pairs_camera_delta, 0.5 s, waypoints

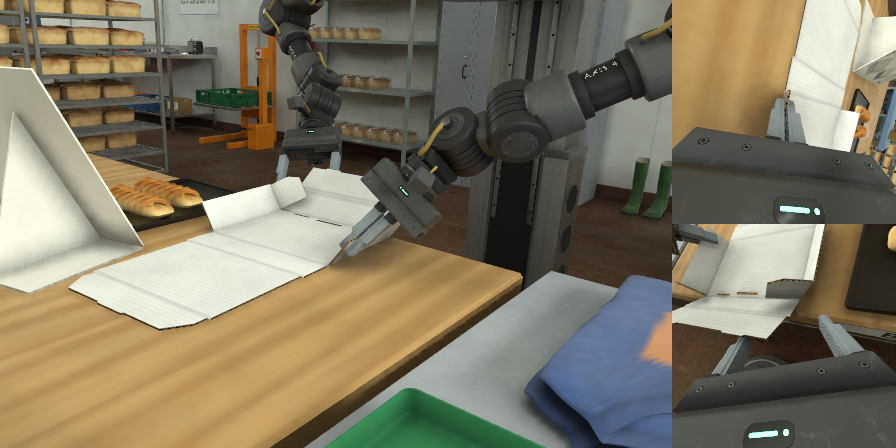R -59 -83 1136, -11 83 -54, -97 3 24, 93. L 22 30 828, -72 68 15, -63 -73 26, 2. Base. Camera 305, 3 -95 -30

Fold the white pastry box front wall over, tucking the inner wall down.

R: position x=-18 y=-8 z=-9 rotation rx=+1.0 ry=+2.9 rz=-5.9 grip=+6 | L: position x=-11 y=-9 z=+5 rotation rx=-14.0 ry=+5.4 rz=-18.9 grip=-2 | base forward=+0 left=+0 turn_left=+0.0
